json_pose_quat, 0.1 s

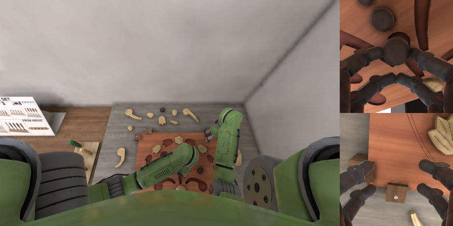R 358 -270 86, -1 0 -100, -19 98 0, 57, tips 19 -37 146, 18 37 147, -18 37 147, -18 -37 147. L 178 -47 72, -10 8 -99, -56 -83 -1, 30, tips 18 22 147, 18 -23 146, -18 -7 141, -18 7 141. Base. Head 0 60. Camera 97 -1 843, 50 0 -87, 0 -100 0
{"right": {"position": [0.358, -0.270, 0.086], "rotation": [0.004, 0.093, -0.996, -0.002], "gripper": 0.057, "thumb": [0.019, -0.037, 0.146], "index": [0.018, 0.037, 0.147], "middle": [-0.018, 0.037, 0.147], "ring": [-0.018, -0.037, 0.147]}, "left": {"position": [0.178, -0.047, 0.072], "rotation": [0.024, -0.955, 0.290, 0.062], "gripper": 0.030, "thumb": [0.018, 0.022, 0.147], "index": [0.018, -0.023, 0.146], "middle": [-0.018, -0.007, 0.141], "ring": [-0.018, 0.007, 0.141]}, "base": [0.000, 0.000, 0.000], "head": [-0.001, 1.052]}

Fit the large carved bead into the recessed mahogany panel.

{"right": {"position": [0.358, -0.269, 0.086], "gripper": 0.058, "thumb": [0.019, -0.036, 0.146], "ring": [-0.018, -0.037, 0.146]}, "left": {"position": [0.176, -0.050, 0.071], "rotation": [0.022, -0.954, 0.290, 0.069], "gripper": 0.014, "thumb": [0.018, 0.009, 0.142], "index": [0.018, -0.004, 0.140], "middle": [-0.018, -0.005, 0.141], "ring": [-0.018, 0.005, 0.141]}}
